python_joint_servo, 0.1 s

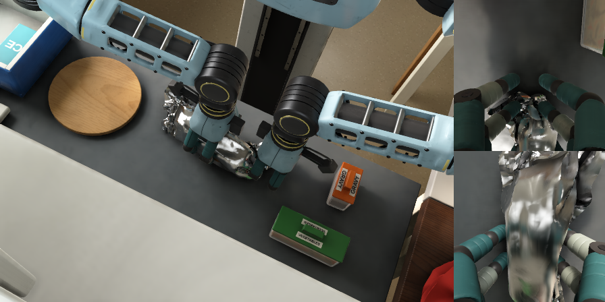R joints 81 20 -102 116 -104 80 104, 324 -7 21, 0 0 -100, -99 12 0, 45, tips 19 -30 131, 19 32 131, -19 29 131, -19 -31 131. L joints 88 45 -108 131 -105 76 81, 326 119 30, 0 0 -100, 99 -12 0, 20, tips 18 18 131, 19 -18 131, -19 -18 131, -19 18 131. Torso joints 659. Base. Camera 721 120 834, -43 -10 -90, -42 90 11
right.servo_j([1.417, 0.357, -1.780, 2.019, -1.817, 1.404, 1.814])
right.gripper.move(0.045)
right.move_thumb(0.019, -0.030, 0.131)
right.move_index(0.019, 0.032, 0.131)
right.move_middle(-0.019, 0.029, 0.131)
right.move_ring(-0.019, -0.031, 0.131)
left.servo_j([1.531, 0.790, -1.885, 2.282, -1.826, 1.330, 1.410])
left.gripper.move(0.020)
left.move_thumb(0.018, 0.018, 0.131)
left.move_index(0.019, -0.018, 0.131)
left.move_middle(-0.019, -0.018, 0.131)
left.move_ring(-0.019, 0.018, 0.131)
torso.move(0.659)
base.move(0.000, 0.000, 0.000)

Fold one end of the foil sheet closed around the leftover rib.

right.servo_j([1.421, 0.358, -1.775, 2.023, -1.812, 1.408, 1.815])
right.gripper.move(0.094)
right.move_thumb(0.019, -0.056, 0.132)
right.move_index(0.019, 0.057, 0.132)
right.move_middle(-0.019, 0.057, 0.131)
right.move_ring(-0.019, -0.057, 0.132)
left.servo_j([1.568, 0.805, -1.847, 2.303, -1.766, 1.364, 1.402])
left.move_ring(-0.019, 0.019, 0.131)
